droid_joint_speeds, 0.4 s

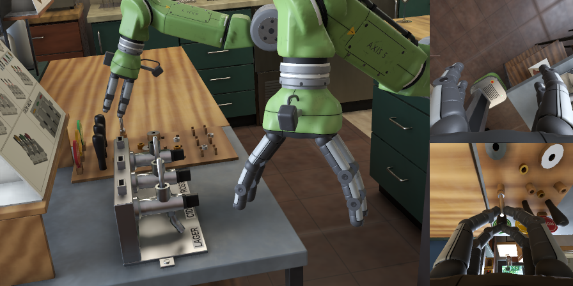R joints 16 24 19 65 154 103 42, 668 -342 104, 39 0 -92, 1 100 0, 3, tips 18 -8 147, 18 11 147, -18 5 145, -18 -6 145. L joints 21 -26 65 85 109 152 -121, 422 359 169, 11 16 -98, 84 -54 0, 126, tips 18 74 147, 18 -74 147, -18 -74 147, -18 74 147. Torso joints 808. Base. Camera 607 924 501, -13 -92 -38, -98 17 -7

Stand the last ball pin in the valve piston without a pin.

[-0.03, 0.00, 0.17, 0.07, -0.17, 0.33, -0.10, 1.00, 0.000, -0.020, 0.011, 0.000, 0.026, 0.017, 0.000, 0.025, 0.017, 0.000, -0.027, 0.015, 0.00, 0.00, 0.00, 0.00, 0.00, 0.00, 0.00, 0.00, 0.000, 0.000, 0.000, 0.000, 0.000, 0.000, 0.000, 0.000, 0.000, 0.000, 0.000, 0.000, 0.000, 0.000, 0.000, 0.000]
